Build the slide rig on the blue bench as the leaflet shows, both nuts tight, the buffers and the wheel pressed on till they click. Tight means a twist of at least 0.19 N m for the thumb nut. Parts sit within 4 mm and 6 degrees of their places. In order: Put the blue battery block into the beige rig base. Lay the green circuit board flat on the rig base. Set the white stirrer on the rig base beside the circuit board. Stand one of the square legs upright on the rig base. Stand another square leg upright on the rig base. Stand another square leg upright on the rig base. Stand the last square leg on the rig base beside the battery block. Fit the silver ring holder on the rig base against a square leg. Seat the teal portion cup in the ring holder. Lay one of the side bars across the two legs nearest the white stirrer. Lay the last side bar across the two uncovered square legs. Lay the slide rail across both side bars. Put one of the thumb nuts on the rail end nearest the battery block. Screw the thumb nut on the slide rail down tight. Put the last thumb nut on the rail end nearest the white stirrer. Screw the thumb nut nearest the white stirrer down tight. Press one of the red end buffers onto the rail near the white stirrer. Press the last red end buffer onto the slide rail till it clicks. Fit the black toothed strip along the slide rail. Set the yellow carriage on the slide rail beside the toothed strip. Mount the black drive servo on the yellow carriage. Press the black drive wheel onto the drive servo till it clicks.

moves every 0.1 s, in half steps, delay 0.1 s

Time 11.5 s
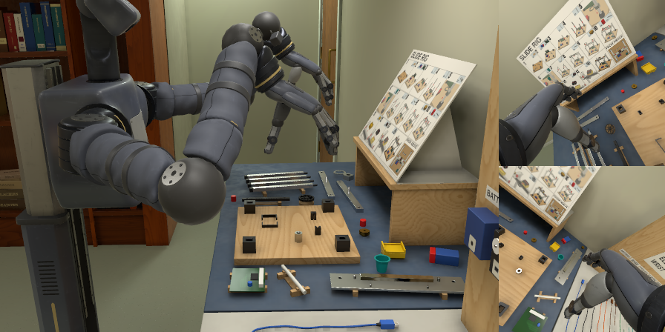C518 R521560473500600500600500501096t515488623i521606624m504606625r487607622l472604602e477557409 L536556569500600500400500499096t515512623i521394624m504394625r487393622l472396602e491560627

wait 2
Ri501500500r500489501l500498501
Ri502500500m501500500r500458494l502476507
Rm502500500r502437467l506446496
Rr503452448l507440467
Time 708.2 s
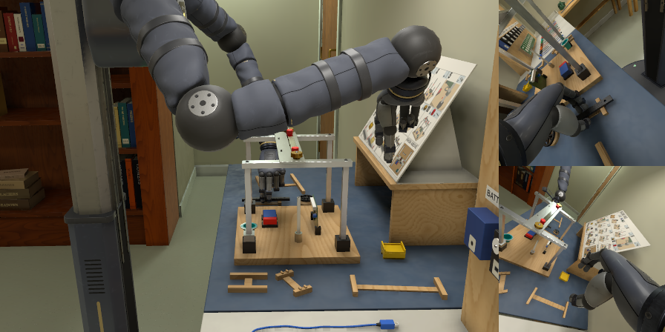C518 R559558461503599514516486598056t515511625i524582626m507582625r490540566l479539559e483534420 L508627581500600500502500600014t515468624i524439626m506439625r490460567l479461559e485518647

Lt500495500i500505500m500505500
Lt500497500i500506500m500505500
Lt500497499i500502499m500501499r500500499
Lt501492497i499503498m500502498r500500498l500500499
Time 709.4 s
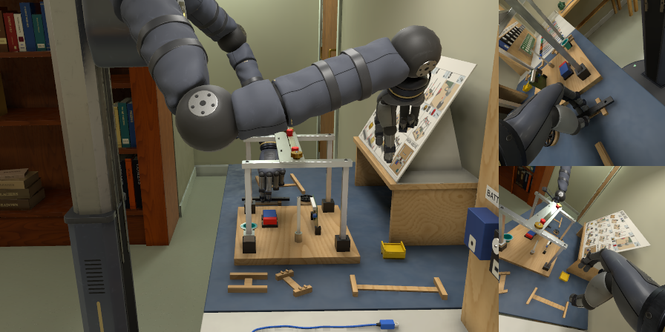C518 R559558461503599514516486598056t515511625i524582626m507582625r490540566l479539559e483534420 L508627581500600500502500600008t515465624i524442625m507442625r490460559l479460553e485517647

L500486500
L500482500
L500480500r500499499l500499499
L500480500
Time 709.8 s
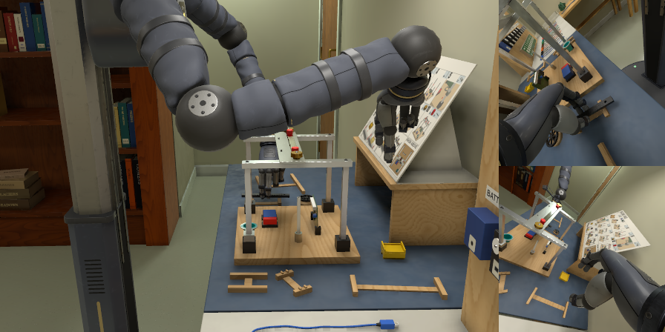C518 R559558461503599514516486598056t515511625i524582626m507582625r490540566l479539559e483534420 L508623581500600500502500600008t515465624i524442625m507442625r490459557l479459552e486515648

L500482500
L499486501r499499499
L499490501
L500494500
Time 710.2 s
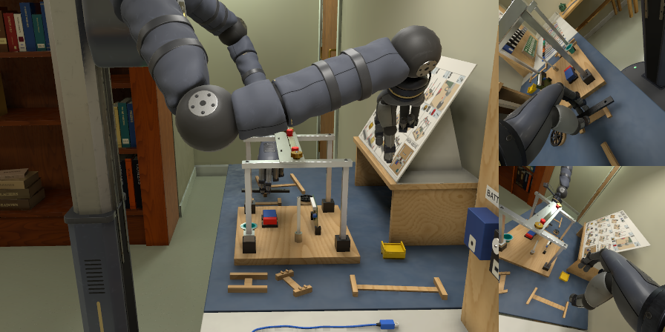C518 R559558461503599514516486598056t515511625i524582626m507582625r490540566l479539559e483534420 L508620581500600500502500600008t515465624i524442625m507442625r490458556l478458551e486512649

hold
hold
hold
L501486501500498500500e506484503
L503472506
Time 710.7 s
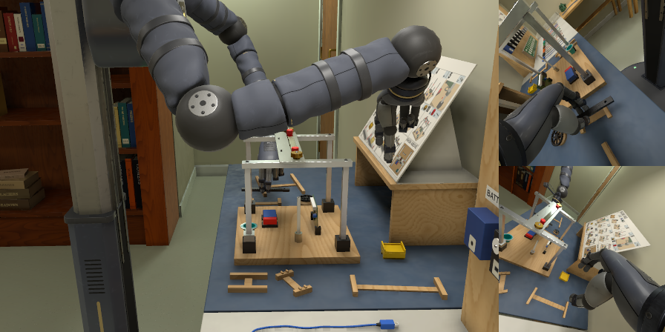C518 R559558461503599514516486598056t515511625i524582626m507582625r490540566l479539559e483534420 L508620581500600500502500600008t515465624i524442625m507442625r490458556l478458551e486511650

L507458507500496500500
L509448506500494500500
L511440505
L513438504500496500500
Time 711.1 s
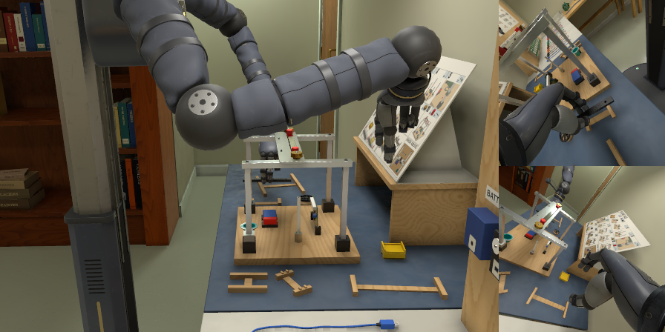C518 R559558461503599514516486598056t515511625i524582626m507582625r490540566l479539559e483534420 L510610582500600500499500600008t515465624i524442625m507442625r490458556l478458551e485503653

L513440504500494500500e495458517
L514442505500492500500
L518442504501488501500
L520442500500484503500
